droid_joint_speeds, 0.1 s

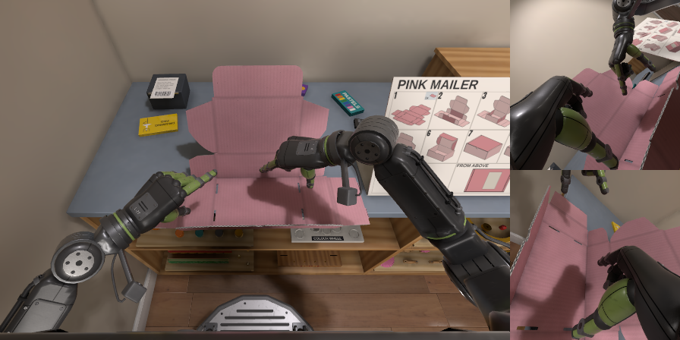R joints 30 33 -32 121 61 -76 -23, 416 -75 102, 18 9 -98, 29 95 14, 71, tips 15 -12 123, 15 106 124, 6 43 74, -10 40 66, -21 39 60. L joints -25 34 -1 138 74 -27 -52, 354 119 134, 61 -46 -65, -36 57 -74, 71, tips 15 12 123, 15 -104 124, 6 -44 74, -10 -40 66, -21 -39 60. Torso joints 352. Base. Head 0 54. Camera 94 1 571, 59 0 -81, 0 -100 0

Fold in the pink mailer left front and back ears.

[-0.14, -0.04, 0.19, 0.33, -0.37, 0.05, 0.68, 0.26, 0.000, 0.000, 0.000, 0.000, 0.000, 0.000, 0.000, 0.000, 0.000, 0.000, 0.000, 0.000, 0.000, 0.000, 0.000, 0.60, -0.12, -0.04, 0.02, -0.81, -1.08, 1.14, 0.25, 0.000, 0.000, 0.000, 0.000, 0.000, 0.000, 0.000, 0.000, 0.000, 0.000, 0.000, 0.000, 0.000, 0.000, 0.000, 0.000, 0.000, 0.000, 0.00, 0.00, 0.00]
